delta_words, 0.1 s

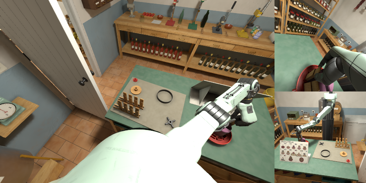R 641 673 260, 1 100 0, 20 0 -98, 11, tips 20 35 149, 21 77 150, 8 54 76, -13 51 67. Base. Camera 844, 0 80 60, 100 0 0

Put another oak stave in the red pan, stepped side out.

R right 0 close 2m500500500r500500500 B500500500
